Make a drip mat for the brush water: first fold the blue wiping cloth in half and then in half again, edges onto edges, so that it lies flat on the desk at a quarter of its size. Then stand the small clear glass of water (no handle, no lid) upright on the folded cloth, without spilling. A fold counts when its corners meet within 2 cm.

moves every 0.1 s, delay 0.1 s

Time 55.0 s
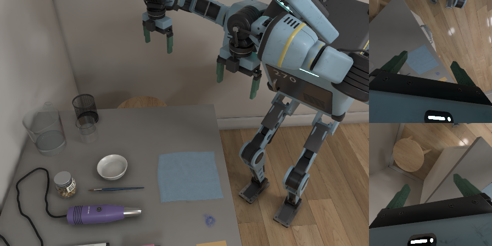C544 R472680545500600500575500433110e501659609 L537662457500600501575501434110e602621416

hold
R500504495497499500500 L506499496
R500509487492497501500 L514498490
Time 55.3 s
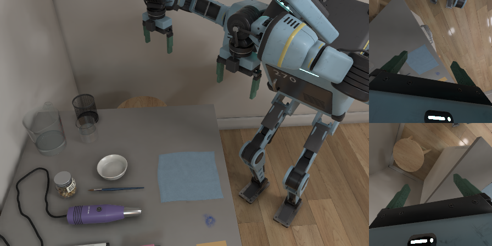C544 R472680545500600498575499434110e501659609 L538662456500600500575500434110e603621415

R501513480487496502500 L524496482
R501516476484496502500 L532495476
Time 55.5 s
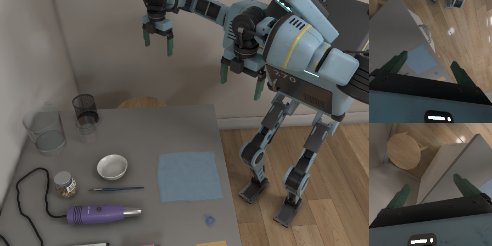C544 R472683540498599489577494437110e503660611 L543662452500600500575501434110e607621411

R500518473483495502500 L537494473e537499474
R500518473482495502500 L540493471e540499476
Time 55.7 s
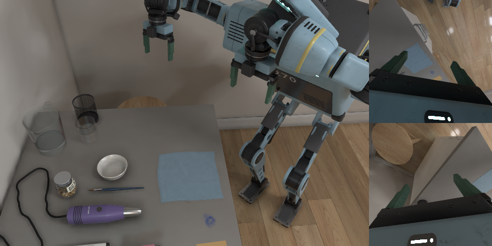C544 R472687534497597476579488441110e505661613 L551660446499600501575501434110e615621405

R501519471482495503500 L541493470e542502477
R501521467482495503500 L541493470e543504479
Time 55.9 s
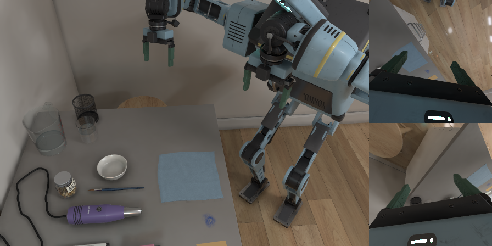C544 R472691528497593463582482446110e507662615 L560659440499600501575501434110e624622400

R501516473487496502500 L530495477
R500507488494498501500e500507500 L513498490e512502495
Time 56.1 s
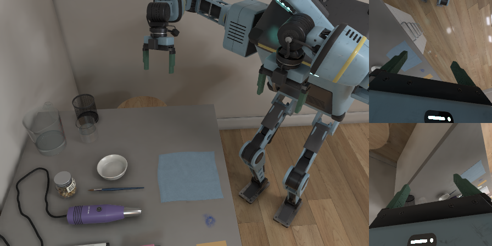C544 R473695522496589454584478451110e508663615 L567658434499600501575501434110e632623396

Re499511499 Le501500500
Re499511498
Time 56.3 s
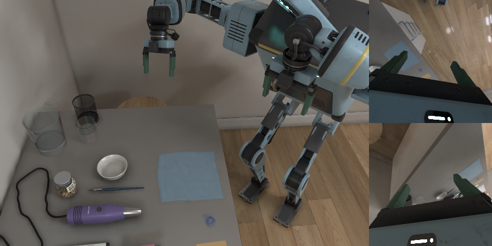C544 R472696521496588453585477452110e508665615 L568658434500600501575501434110e633623396

Re499510498
R500500499e498512497
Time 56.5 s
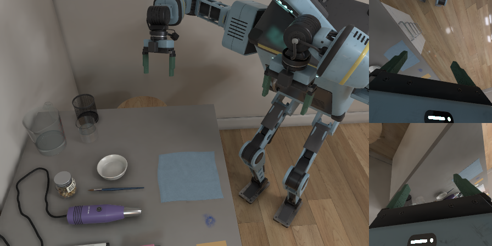C544 R472695521496588453584477451110e507667614 L568657434500600500575501434110e633623396

Re498512497
Re499511498
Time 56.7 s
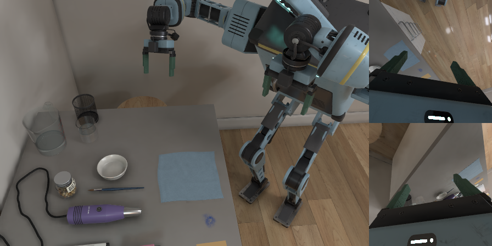C544 R472695521496588453584477451110e507670614 L568657434500600500575501434110e633622396

Re498512496
Re498513496
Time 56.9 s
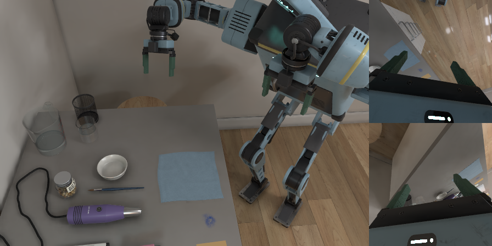C544 R472696521496588453584478451110e507672613 L568658434500600500575501434110e633622396

Re499513497
Re498512495 L500499500
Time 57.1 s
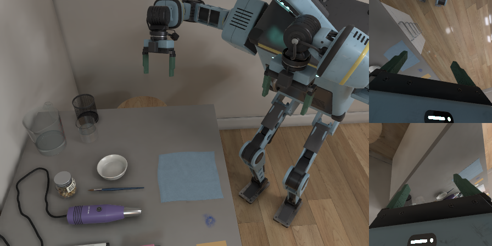C544 R472696521496588453584477451110e506675612 L568658434500600500575500434110e633622396

Re498513495
Re498514494
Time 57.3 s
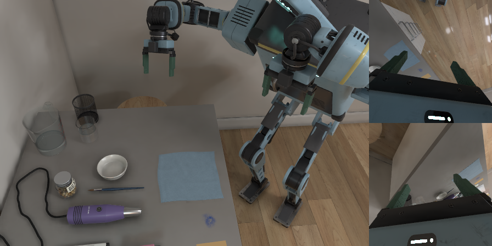C544 R472695521496588453584478451110e506678611 L568657434500600500575500434110e633622396

Re498515493
Re498515493
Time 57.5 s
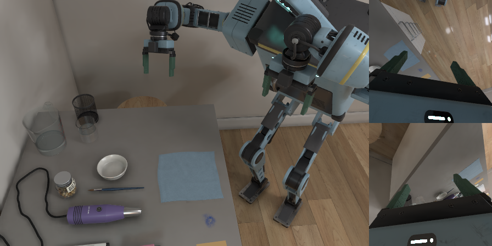C544 R472695521496588453584477451110e505681609 L568657434500600500575501434110e633622396

Re498516492
Re498517491
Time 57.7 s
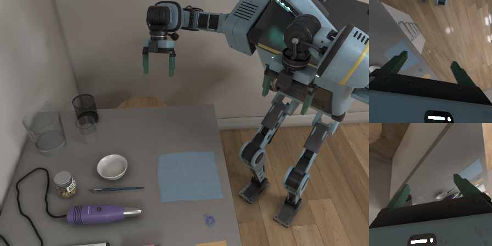C544 R472696521496588453584477451110e505685608 L568657434500600500575500434110e633622396

Re498517490
Re498519488
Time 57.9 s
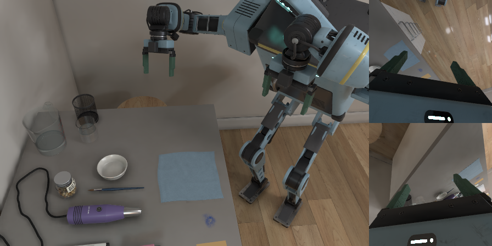C544 R472696521496588453584477451110e504689605 L568657434500600500575500434110e633622396

Re498519487
Re498520486
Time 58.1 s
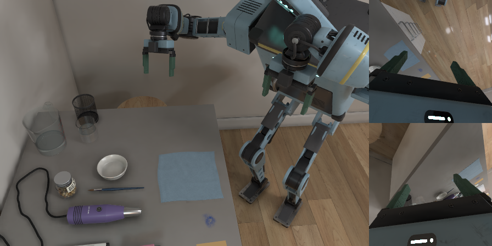C544 R472696521496588453584477451110e504693602 L568657434500600500575500434110e633622396

Re497520483
R500504490496499500460 L509498493
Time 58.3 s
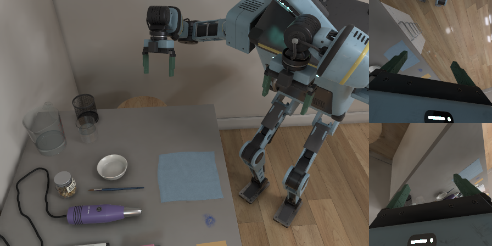C544 R472696521496588453584477451110e503697599 L568657434500600500575500434110e633622396

R501511474489496501460 L526495481
R503514463485495502460 L538494473
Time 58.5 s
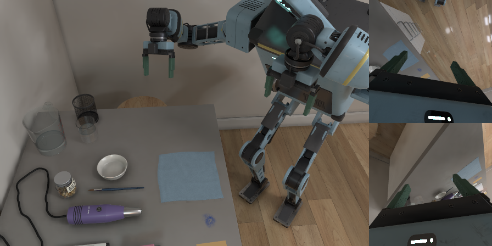C544 R472698516497584446586474455093e504701597 L573656430500600500575501434110e638624394

R503513459486494503460 L540494471
R503512461493493503460 L533495475
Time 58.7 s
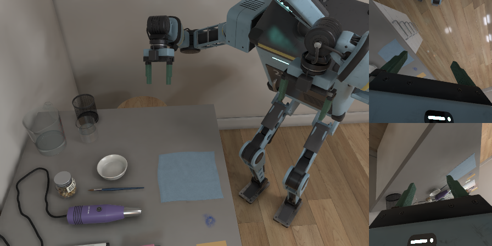C544 R473701507498578438588472462064e505706594 L582655423499600501575501434110e647626391

R503510465504491503462 L525496481e528504497
R503509467510491503500 L517498488
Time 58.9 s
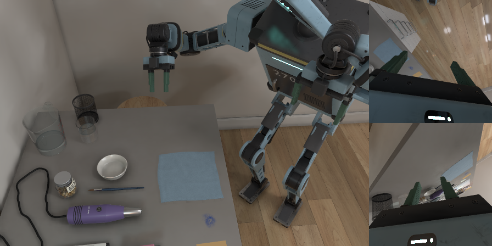C544 R474703499501579439591474468035e501702591 L587654419499600501575501434110e654627390

R502508467511492503500e470478473 L508499494
R502508466510493503500e476495458
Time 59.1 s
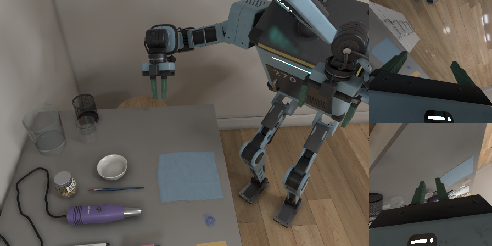C544 R474705492503584446594479471026e494697585 L589654417499600500575501434110e656628390

R502508461510493503500e481505446
R503508456510492503500e484505437
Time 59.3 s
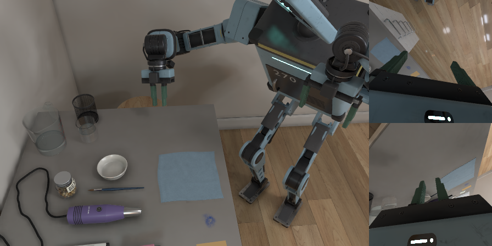C544 R475707483504588453595483475026e490698573 L589654417500600500575500434110e656627390

R504508453511492503500e486499437
R505508451511492503500e488489439
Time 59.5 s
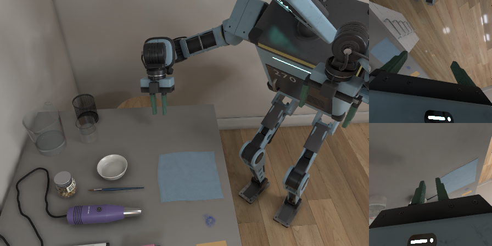C544 R476709473505592461597487480026e486698559 L589654417500600500575500434110e656627390

R504508451511491504500e490481443
R504508452511491504500e494477443
